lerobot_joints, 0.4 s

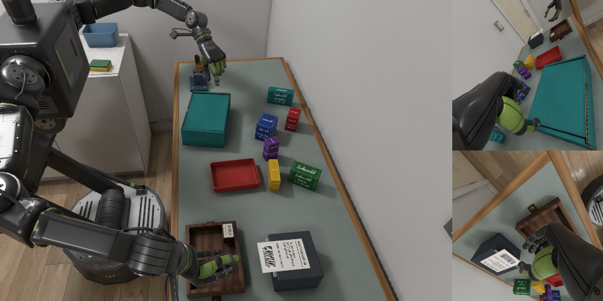R joints 52 81 -59 65 -65 53 -41, 524 -601 115, 93 25 -28, -29 0 -96, 26, tips 15 26 124, 21 67 126, 4 67 125, -12 68 122, -28 70 110. L joints 89 46 -96 93 117 -36 -35, 535 86 152, 10 -24 -97, -38 89 -26, 35, tips 15 -13 124, 15 -81 125, 6 -43 74, -10 -41 66, -21 -39 59. Torso joints 435. Base. Camera 475 -893 789, 8 69 -72, 99 -11 1
{"right_j1.pos": 51.5, "right_j2.pos": 80.9, "right_j3.pos": -59.1, "right_j4.pos": 65.1, "right_j5.pos": -65.4, "right_j6.pos": 53.3, "right_j7.pos": -40.8, "right_grip.pos": 27, "right_thumb_x.pos": 14.9, "right_thumb_y.pos": 26.1, "right_thumb_z.pos": 124.2, "right_index_x.pos": 20.9, "right_index_y.pos": 67.4, "right_index_z.pos": 125.6, "right_middle_x.pos": 4.1, "right_middle_y.pos": 67.1, "right_middle_z.pos": 125.2, "right_ring_x.pos": -12.1, "right_ring_y.pos": 67.8, "right_ring_z.pos": 121.9, "right_little_x.pos": -27.6, "right_little_y.pos": 69.6, "right_little_z.pos": 109.5, "left_j1.pos": 89.5, "left_j2.pos": 45.8, "left_j3.pos": -96.4, "left_j4.pos": 92.8, "left_j5.pos": 116.8, "left_j6.pos": -36.1, "left_j7.pos": -35.3, "left_grip.pos": 36, "left_thumb_x.pos": 14.7, "left_thumb_y.pos": -12.8, "left_thumb_z.pos": 124.0, "left_index_x.pos": 14.8, "left_index_y.pos": -81.5, "left_index_z.pos": 125.3, "left_middle_x.pos": 6.3, "left_middle_y.pos": -43.2, "left_middle_z.pos": 74.5, "left_ring_x.pos": -9.9, "left_ring_y.pos": -40.6, "left_ring_z.pos": 65.5, "left_little_x.pos": -20.9, "left_little_y.pos": -38.7, "left_little_z.pos": 59.3, "t1.pos": 434.5, "forward.pos": 0.0, "left.pos": 0.0, "turn_left.pos": 0.0}

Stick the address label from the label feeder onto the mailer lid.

{"right_j1.pos": 51.4, "right_j2.pos": 72.7, "right_j3.pos": -57.5, "right_j4.pos": 58.4, "right_j5.pos": -68.4, "right_j6.pos": 50.7, "right_j7.pos": -42.3, "right_grip.pos": 27, "right_thumb_x.pos": 15.0, "right_thumb_y.pos": 25.9, "right_thumb_z.pos": 124.2, "right_index_x.pos": 20.7, "right_index_y.pos": 66.8, "right_index_z.pos": 125.3, "right_middle_x.pos": 4.1, "right_middle_y.pos": 67.5, "right_middle_z.pos": 124.7, "right_ring_x.pos": -12.1, "right_ring_y.pos": 68.6, "right_ring_z.pos": 121.1, "right_little_x.pos": -27.6, "right_little_y.pos": 69.4, "right_little_z.pos": 109.5, "left_j1.pos": 89.5, "left_j2.pos": 45.8, "left_j3.pos": -96.3, "left_j4.pos": 92.8, "left_j5.pos": 116.8, "left_j6.pos": -36.1, "left_j7.pos": -35.3, "left_grip.pos": 37, "left_thumb_x.pos": 14.8, "left_thumb_y.pos": -12.7, "left_thumb_z.pos": 124.0, "left_index_x.pos": 15.0, "left_index_y.pos": -81.6, "left_index_z.pos": 125.3, "left_middle_x.pos": 6.3, "left_middle_y.pos": -43.3, "left_middle_z.pos": 74.6, "left_ring_x.pos": -9.9, "left_ring_y.pos": -40.7, "left_ring_z.pos": 65.6, "left_little_x.pos": -20.7, "left_little_y.pos": -38.7, "left_little_z.pos": 59.2, "t1.pos": 434.0, "forward.pos": 0.1, "left.pos": 0.0, "turn_left.pos": 0.0}
